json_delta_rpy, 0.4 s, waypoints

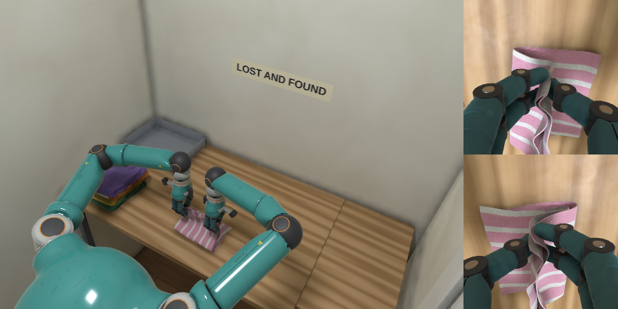R 481 -73 883, -1 0 -100, -100 -1 1, 0, tips 0 -9 143, 12 2 144, -12 1 144. L 482 67 883, -1 0 -100, 100 0 -1, 0, tips 0 9 145, 12 0 147, -12 0 147. Base. Camera -220 -518 1885, 68 38 -63, 51 -86 4

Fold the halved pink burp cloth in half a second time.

{"right": {"position": {"x": 13.7, "y": -1.3, "z": -10.2}, "rotation": {"roll": -0.1, "pitch": 9.6, "yaw": 0.0}, "thumb": {"thumb_x": 0.0, "thumb_y": 23.6, "thumb_z": -13.9}, "index": {"index_x": 0.0, "index_y": -17.2, "index_z": -9.5}, "middle": {"middle_x": 0.0, "middle_y": -18.3, "middle_z": -10.5}}, "left": {"position": {"x": 14.4, "y": -0.1, "z": -9.8}, "rotation": {"roll": 0.0, "pitch": 9.5, "yaw": -0.1}, "thumb": {"thumb_x": 0.0, "thumb_y": -30.2, "thumb_z": -19.6}, "index": {"index_x": 0.0, "index_y": 24.2, "index_z": -15.2}, "middle": {"middle_x": 0.0, "middle_y": 24.0, "middle_z": -15.1}}, "base": {"forward": -0.1, "left": 0.0, "turn_left": 0.0}}
